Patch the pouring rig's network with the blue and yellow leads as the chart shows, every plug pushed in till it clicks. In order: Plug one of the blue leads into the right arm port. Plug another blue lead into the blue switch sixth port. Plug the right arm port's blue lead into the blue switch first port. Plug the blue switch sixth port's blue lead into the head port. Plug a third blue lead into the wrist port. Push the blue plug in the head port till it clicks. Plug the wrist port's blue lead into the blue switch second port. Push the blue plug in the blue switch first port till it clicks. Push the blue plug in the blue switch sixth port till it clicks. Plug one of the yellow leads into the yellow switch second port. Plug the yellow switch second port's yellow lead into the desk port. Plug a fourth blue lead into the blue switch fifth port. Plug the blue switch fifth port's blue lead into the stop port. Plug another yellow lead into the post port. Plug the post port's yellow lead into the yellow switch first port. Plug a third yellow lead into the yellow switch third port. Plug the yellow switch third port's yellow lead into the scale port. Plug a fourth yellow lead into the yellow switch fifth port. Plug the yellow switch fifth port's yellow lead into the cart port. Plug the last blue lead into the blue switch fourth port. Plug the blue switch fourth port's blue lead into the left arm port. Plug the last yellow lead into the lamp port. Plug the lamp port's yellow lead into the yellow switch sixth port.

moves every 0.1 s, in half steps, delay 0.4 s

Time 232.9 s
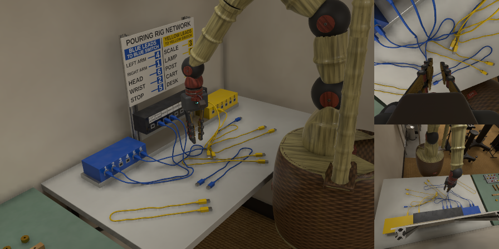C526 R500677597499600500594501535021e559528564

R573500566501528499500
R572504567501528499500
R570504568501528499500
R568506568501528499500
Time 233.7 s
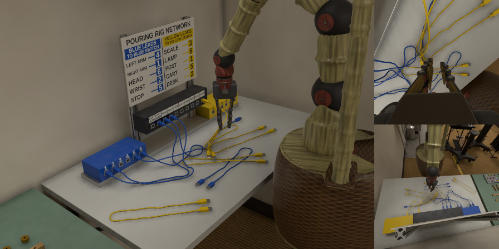C526 R530678623499600500600501496021e573526575

R546508583501528499500
R542510585501526499500
R539514584503526497500
R540516583503528497500
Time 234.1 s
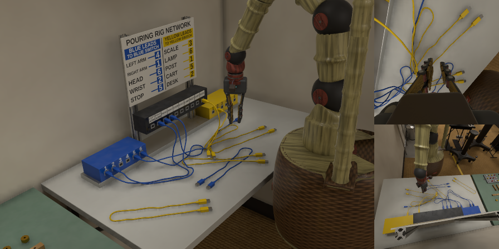C526 R542680639499600499597501476021e577528583

R539518582501528499500
R539520582503526500500
R536524579503524500500
R529518563501518499500
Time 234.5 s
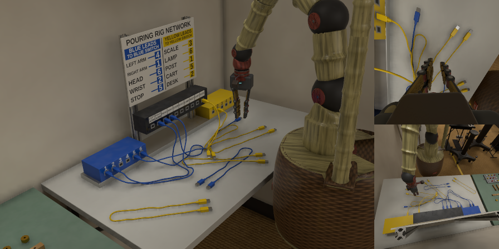C526 R551683656500600500591500458021e579533594

R520512544501514499500
R508504523
hold
hold
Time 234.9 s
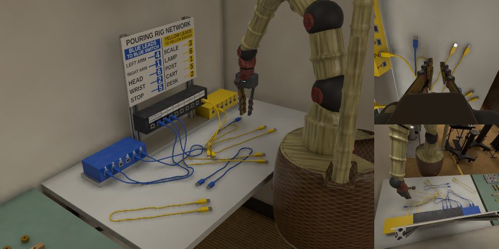C526 R558688672500600499581500442021e582540605

R501496499
hold
hold
R500496497
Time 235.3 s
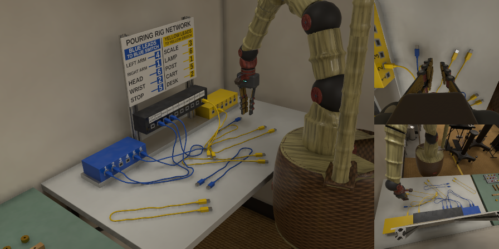C526 R560690677500600500579500438021e582543610

hold
hold
R500496497
hold
